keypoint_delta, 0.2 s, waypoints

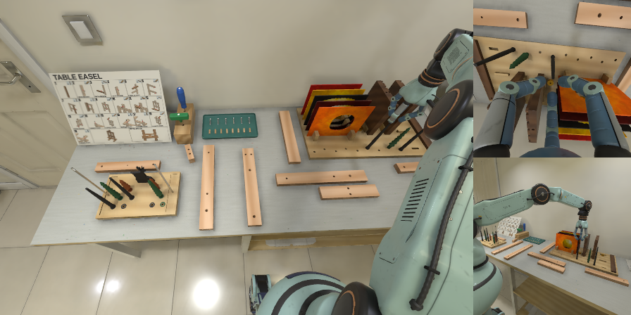R 573 534 522, 0 100 0, -92 0 38, 24, tips 0 -20 146, 17 10 146, -17 10 146. Base. Camera 742, 0 84 55, 100 0 0

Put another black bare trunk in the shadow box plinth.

R500502499t500500500i500500500m500500500 B500500500
